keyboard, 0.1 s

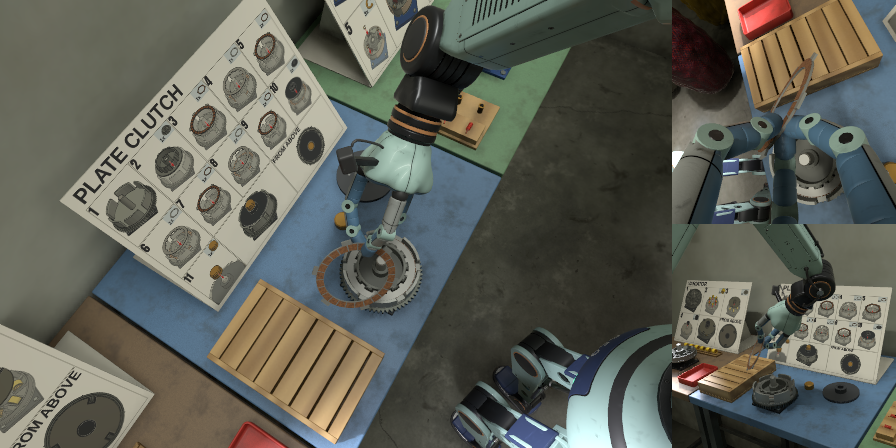R 10 564 223, -35 70 -63, -19 60 78, 0, tips 0 -9 147, 5 4 146, -6 4 146. Base. Camera 747, -5 91 41, 100 6 0

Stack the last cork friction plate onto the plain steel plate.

> d6 f3 w4 k2 e3
